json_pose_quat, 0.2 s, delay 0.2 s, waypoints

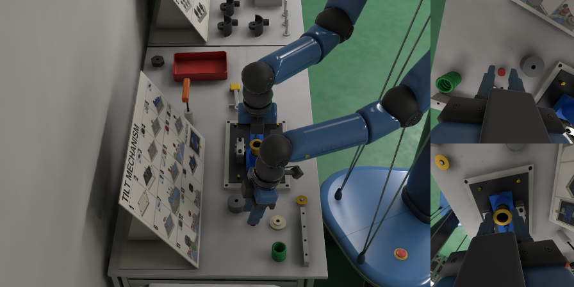R 587 20 108, 0 0 -100, 90 -43 0, 37. L 677 177 45, 24 -4 -97, -19 -98 0, 30. Base. Camera 1071 986 1286, -24 -63 -74, -92 40 -4
{"right": {"position": [0.587, 0.020, 0.108], "rotation": [0.000, 0.846, 0.533, -0.001], "gripper": 0.037}, "left": {"position": [0.677, 0.177, 0.045], "rotation": [0.010, 0.988, -0.094, 0.123], "gripper": 0.030}, "base": [0.000, 0.000, 0.000]}

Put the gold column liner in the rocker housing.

{"right": {"position": [0.587, 0.020, 0.100], "gripper": 0.026}}
